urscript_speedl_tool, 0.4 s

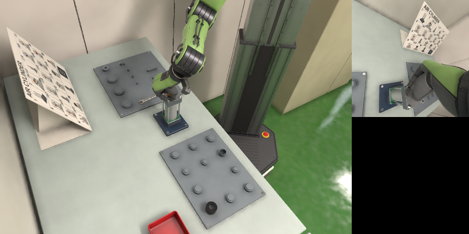R -3 721 682, 22 96 18, -96 18 23, 0, tips 15 37 123, 16 56 124, 7 44 64, -10 42 57. Base. Camera 881, 2 77 64, 100 -3 0

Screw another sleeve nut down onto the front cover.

speedl(in_tool([-0.001, -0.001, 0.000, 0.00, 0.00, -0.03]), a=5)
rq_move(239)
set_thumb([-0.001, -0.011, 0.003])
set_index([-0.002, 0.008, 0.003])
set_middle([-0.002, -0.003, 0.016])
set_ring([0.000, -0.003, 0.015])
set_base([0.000, 0.000, 0.000])
